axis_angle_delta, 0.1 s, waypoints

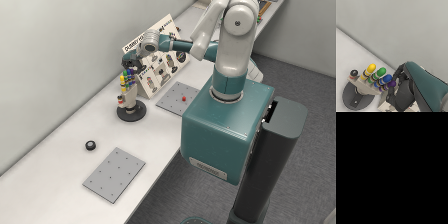R 586 -328 979, 1 -1 -100, 100 -3 1, 5, tips 17 33 106, 18 60 108, 6 45 63, -10 43 56, -22 41 50. Base. Camera -84 516 1809, 35 -61 -71, -87 -50 0

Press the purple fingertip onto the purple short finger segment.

position: 0.0 -0.1 -0.3; rotation: -0.32 -0.95 0.03 0.7; gripper: 0.0; thumb: 0.2 1.2 -0.6; index: 0.3 -1.4 -0.7; middle: 0.0 0.0 0.1; ring: 0.0 -0.1 0.1; little: 0.0 0.0 0.1
base: 0.0 0.0 0.0
